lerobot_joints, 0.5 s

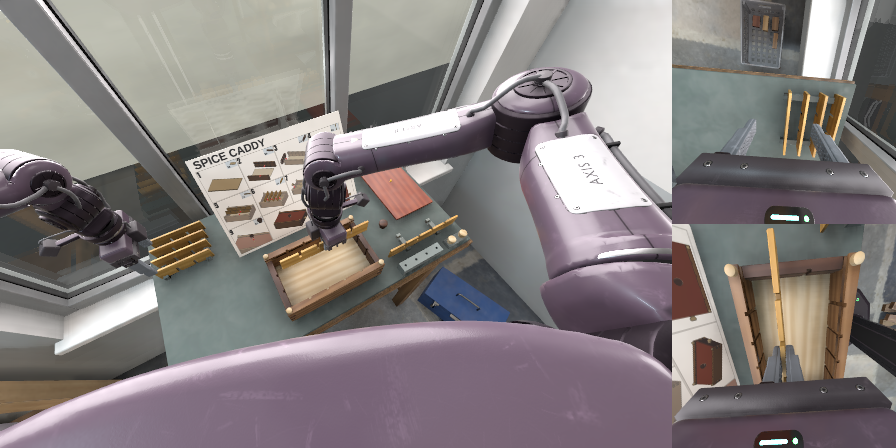R joints 91 18 -110 99 -68 -1 60, 423 -29 130, -2 3 -100, -94 -34 1, 5. L joints 102 70 -120 97 -71 1 46, 443 410 149, 0 0 -100, 94 34 0, 78. Torso joints 835. Base. Camera 124 -7 711, 52 -8 -85, -15 -99 0
{"right_j1.pos": 91.0, "right_j2.pos": 18.2, "right_j3.pos": -110.4, "right_j4.pos": 98.7, "right_j5.pos": -68.5, "right_j6.pos": -1.0, "right_j7.pos": 60.0, "right_grip.pos": 5, "left_j1.pos": 101.6, "left_j2.pos": 70.5, "left_j3.pos": -120.0, "left_j4.pos": 97.1, "left_j5.pos": -70.8, "left_j6.pos": 1.3, "left_j7.pos": 46.0, "left_grip.pos": 71, "t1.pos": 835.2, "forward.pos": 0.0, "left.pos": 0.0, "turn_left.pos": 0.0}

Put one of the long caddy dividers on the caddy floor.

{"right_j1.pos": 88.3, "right_j2.pos": 14.3, "right_j3.pos": -110.5, "right_j4.pos": 95.6, "right_j5.pos": -67.1, "right_j6.pos": -2.6, "right_j7.pos": 60.8, "right_grip.pos": 0, "left_j1.pos": 101.6, "left_j2.pos": 70.5, "left_j3.pos": -120.0, "left_j4.pos": 97.2, "left_j5.pos": -70.8, "left_j6.pos": 1.2, "left_j7.pos": 46.1, "left_grip.pos": 71, "t1.pos": 835.2, "forward.pos": 0.0, "left.pos": 0.0, "turn_left.pos": 0.0}
